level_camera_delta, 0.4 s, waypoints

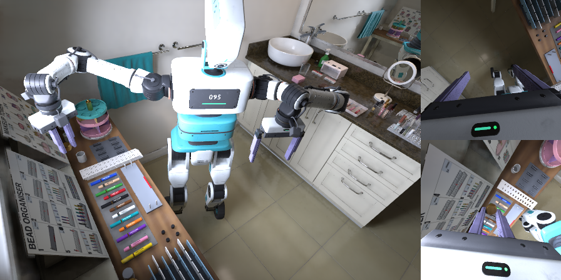R -457 666 618, 1 100 0, 50 0 87, 31. L 281 607 582, 0 100 0, -99 0 -16, 128. Base. Camera 961, 7 68 73, 99 -10 0

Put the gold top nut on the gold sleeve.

R487523508501507501469 L501500501 B500500500
